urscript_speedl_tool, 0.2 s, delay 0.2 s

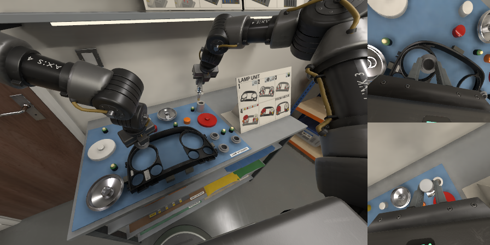R 90 292 636, -10 81 58, 99 0 16, 25. L -172 402 316, -14 94 30, 77 -8 63, 34. Base. Head -14 43. Camera 520, 0 68 73, 100 0 0

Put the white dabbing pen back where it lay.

speedl(in_tool([-0.010, 0.017, 0.049, 0.00, 0.00, 0.00]), a=5) # right
rq_move(255) # right
speedl(in_tool([-0.160, -0.021, -0.039, -0.04, -0.04, -0.02]), a=5) # left
rq_move(255) # left
set_base([0.000, 0.000, 0.00])
set_head([0.00, 0.00])
